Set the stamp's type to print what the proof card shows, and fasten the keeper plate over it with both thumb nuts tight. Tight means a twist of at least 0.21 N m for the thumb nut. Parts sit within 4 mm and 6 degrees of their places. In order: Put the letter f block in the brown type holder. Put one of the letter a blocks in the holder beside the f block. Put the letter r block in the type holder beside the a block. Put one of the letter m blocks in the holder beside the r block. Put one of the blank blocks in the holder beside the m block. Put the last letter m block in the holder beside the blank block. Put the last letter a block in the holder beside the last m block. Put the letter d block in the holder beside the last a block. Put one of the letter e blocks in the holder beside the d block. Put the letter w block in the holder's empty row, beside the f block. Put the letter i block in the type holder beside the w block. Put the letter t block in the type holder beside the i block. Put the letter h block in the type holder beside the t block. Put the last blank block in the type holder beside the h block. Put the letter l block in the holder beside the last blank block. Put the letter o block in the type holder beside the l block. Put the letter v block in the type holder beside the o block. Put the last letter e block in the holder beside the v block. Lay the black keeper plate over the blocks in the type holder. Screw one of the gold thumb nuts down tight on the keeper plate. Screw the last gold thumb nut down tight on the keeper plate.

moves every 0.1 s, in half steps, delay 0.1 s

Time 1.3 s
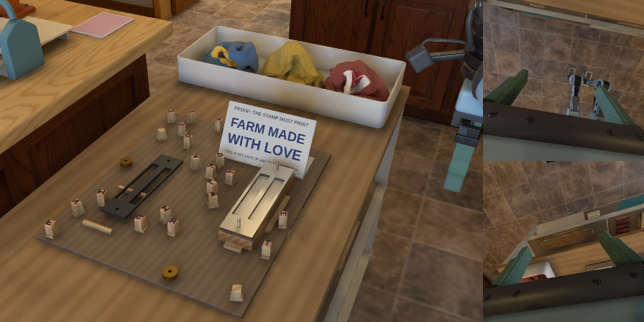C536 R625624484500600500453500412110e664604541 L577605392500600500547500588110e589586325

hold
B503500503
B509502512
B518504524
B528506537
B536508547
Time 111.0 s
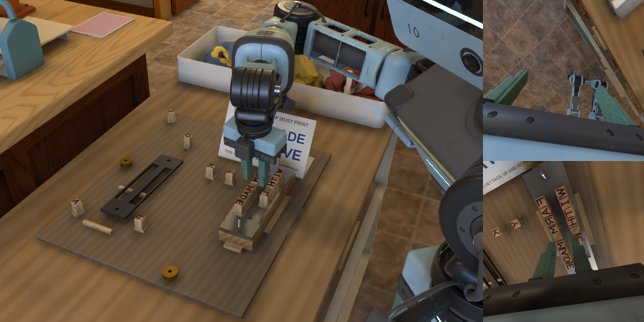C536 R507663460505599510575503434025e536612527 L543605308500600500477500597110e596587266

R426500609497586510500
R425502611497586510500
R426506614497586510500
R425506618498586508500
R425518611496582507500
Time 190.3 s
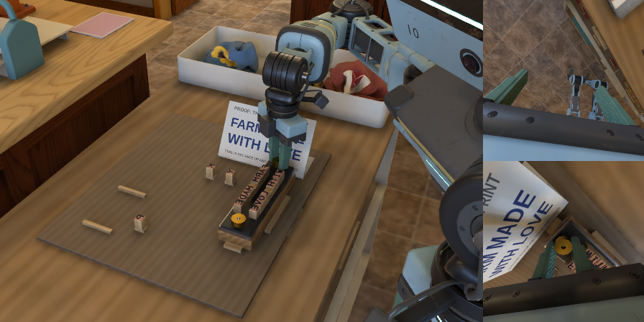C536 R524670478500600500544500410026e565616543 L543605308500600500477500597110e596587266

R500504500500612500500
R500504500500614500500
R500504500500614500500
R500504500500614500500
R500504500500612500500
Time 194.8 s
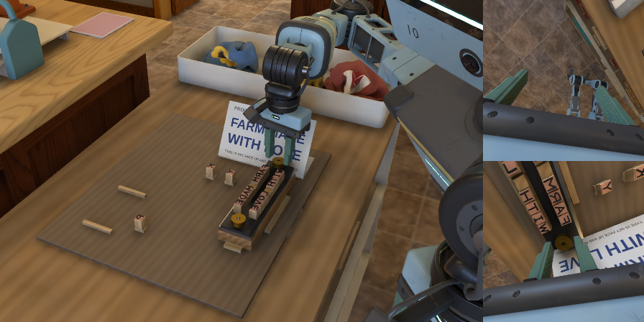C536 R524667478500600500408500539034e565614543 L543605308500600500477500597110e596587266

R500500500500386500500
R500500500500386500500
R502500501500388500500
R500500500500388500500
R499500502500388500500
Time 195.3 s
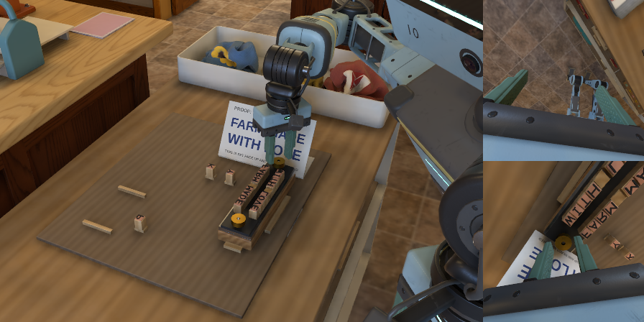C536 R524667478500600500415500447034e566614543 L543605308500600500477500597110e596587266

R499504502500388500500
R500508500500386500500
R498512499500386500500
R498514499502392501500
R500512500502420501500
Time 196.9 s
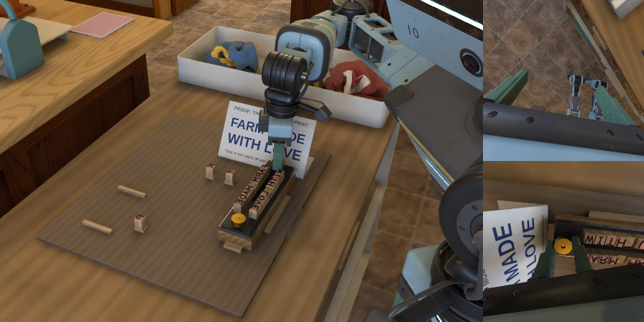C536 R524670478500600500470500405027e565614543 L543605308500600500477500597110e596587266

R500502500500614500500
R500502500500614500500
R500502500500614500500
R501502498500614500500
R501502498500614500500
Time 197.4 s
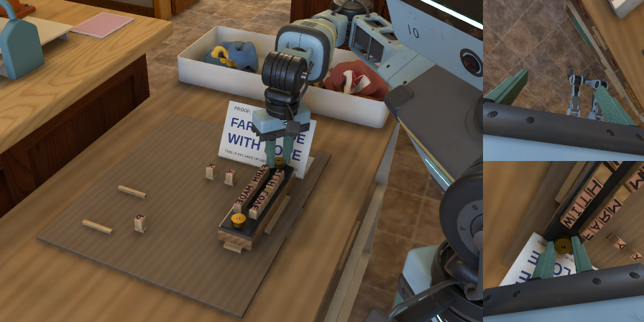C536 R524670479500600501402500481027e565614543 L543605308500600500477500597110e596587266

R501502498500612500500
R501502498499614502500
R501502498499614502500
R501502498500614500500
R501502498500612500500
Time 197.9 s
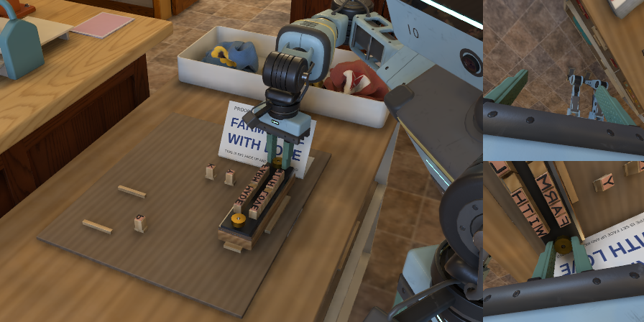C536 R524670478500600500428500569027e566614543 L543605308500600500477500597110e596587266

R501502498500614500500
R499502498500614500500
R499502498500614500500
R498502499499614502500
R498502499499612502500
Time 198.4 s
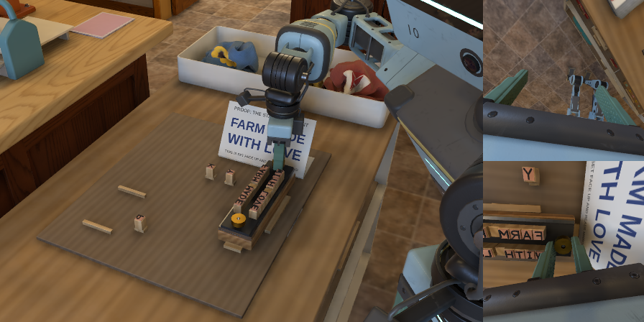C536 R524670478500600500527500596027e565614543 L543605308500600500477500597110e596587266

R498502499500612500500
R498502499500614500500
R500502500500614500500
R500502500500608500500
R500502500500588500500
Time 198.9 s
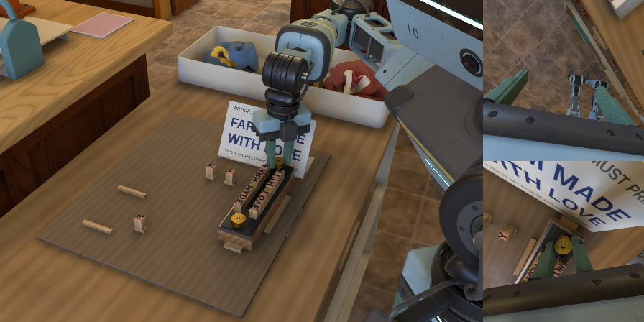C536 R524670478500600500597500524027e565614543 L543605308500600500477500597110e596587266

R500502500500560500514
R500502500500532500507
hold
hold
hold
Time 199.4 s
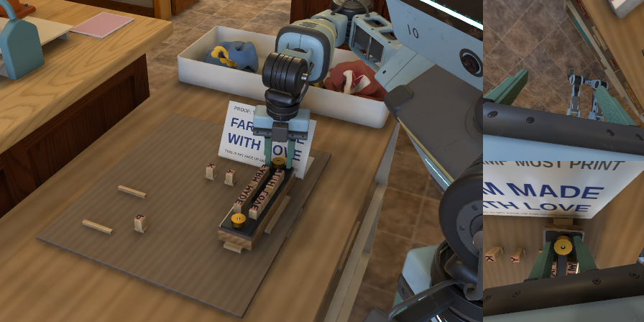C536 R524671478500600500599500486034e565614543 L543605308500600500477500597110e596587266

hold
R500486500500480500500
R500474500500456500500
R500480500500426500500
R500494500500400500500
R500500500500390500500
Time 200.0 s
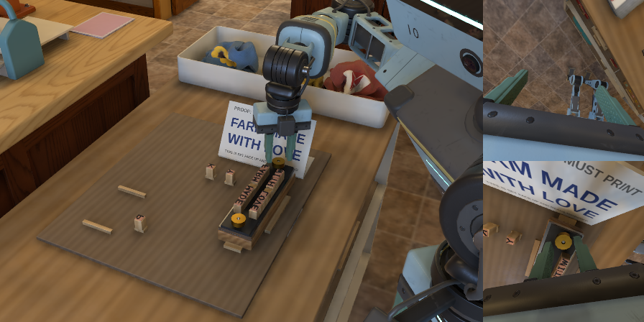C536 R524667478500600500596500528034e565613543 L543605308500600500477500597110e596587266

R500500500500388500500
R500500500500388500500
R500500500500386500500
R498500501500386500500
R499500502500386500500
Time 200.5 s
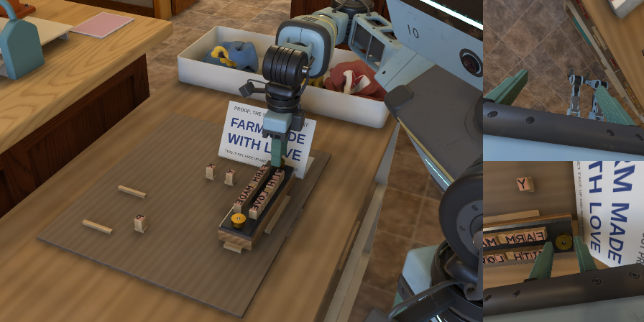C536 R524667478500600500523500597034e565613543 L543605308500600500477500597110e596587266

R500500500500388500500
R500500500500388500500
R500500500500386500500
R500500500500388500500
R500500500500388500500
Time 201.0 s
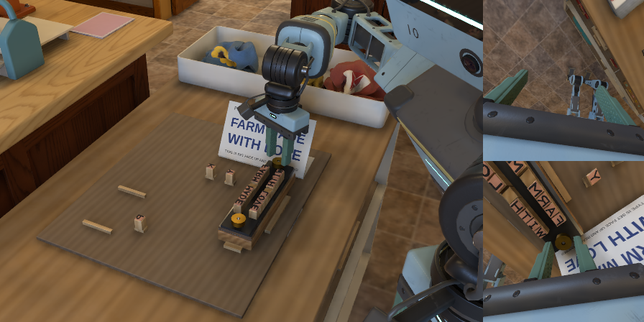C536 R524667478500600500426500567034e565613543 L543605308500600500477500597110e596587266

R500500500500386500500
R500500500500386500500
R500500500500388500500
R500500500500388500500
R500500500500388500500
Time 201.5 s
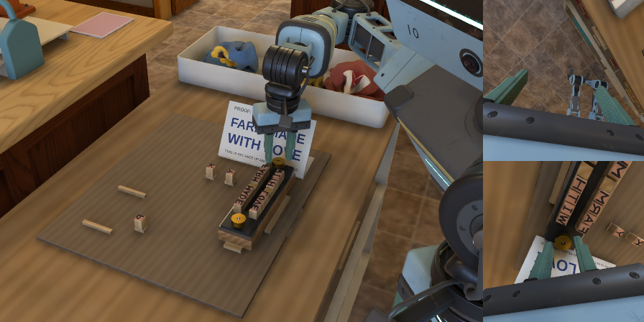C536 R524667478500600500405500468034e565613543 L543605308500600500477500597110e596587266

R500500500500386500500
R500504500500388500500
R500508500500388500500
R502514501501384498500
R502516501501386498500
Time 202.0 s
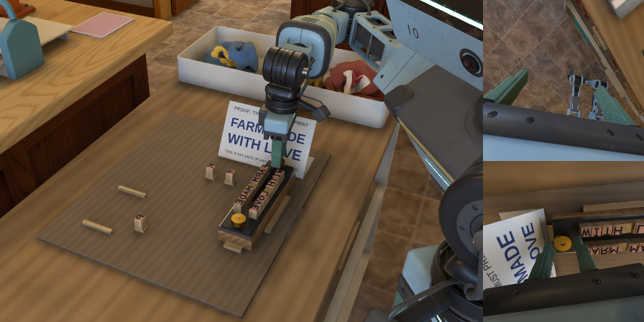C536 R524668478500600500483500402034e566613543 L543605308500600500477500597110e596587266

R500514500500416500500
R500508500500452500482
R500502500500478500500
R500500500500492500500
R500500500
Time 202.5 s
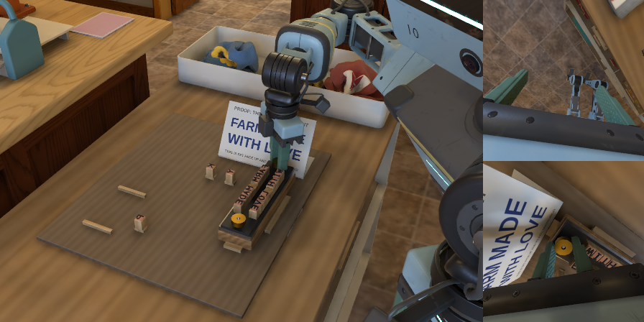C536 R524671478500600500537500407027e565613543 L543605308500600500477500597110e596587266

hold
hold
R498500499500538500500
R498500499500578500500
R498500499499600502500
R498500499499610502500
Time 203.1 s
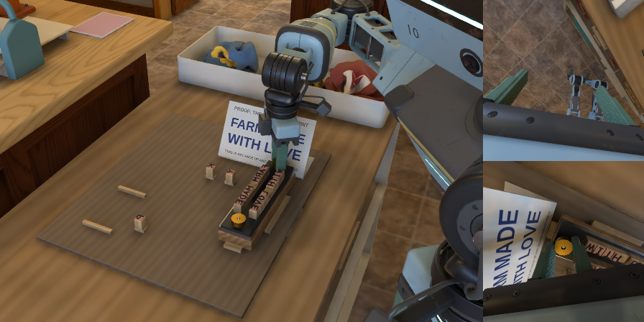C536 R524671478500600500510500401027e565613543 L543605308500600500477500597110e596587266

R498500499500612500500
R498500499500614500500
R499500498500614500500
R499500498500614500500
R499500498500614500500
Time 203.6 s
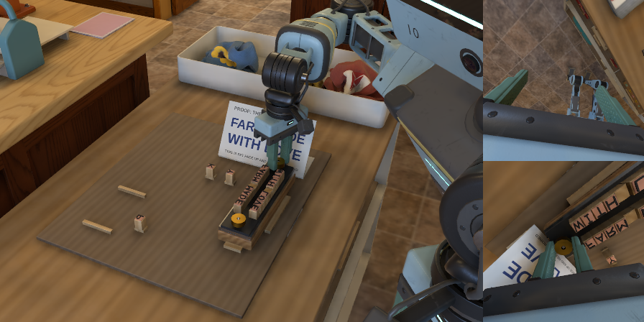C536 R524671478500600500413500450027e565613543 L543605308500600500477500597110e596587266

R499500498500614500500
R499500498500612500500
R499500498500612500500
R497500497500612500500
R497500497499614502500
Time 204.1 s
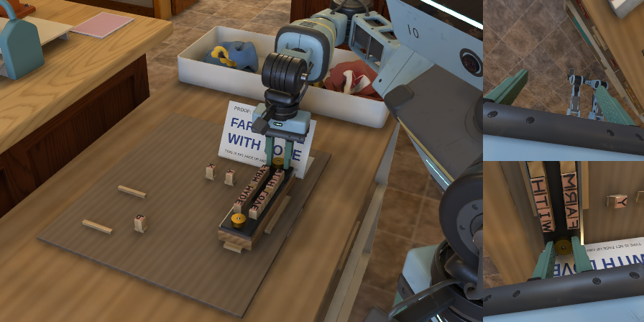C536 R524671478501600500410500543027e565613543 L543605308500600500477500597110e596587266

R496500499499614502500
R498500499499614502500
R498500499500612500500
R498500499500614500500
R498500499500614500500
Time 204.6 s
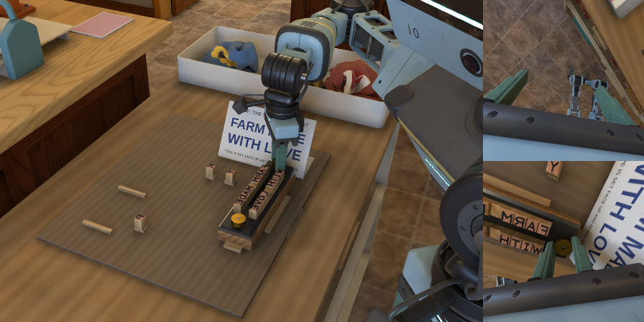C536 R524671478501600500505500600027e565613543 L543605308500600500477500597110e596587266

R498500499502614501500
R498500499502612501500
R498500499500612500500
R500500500499614502500
R500500500499610502500e501504502
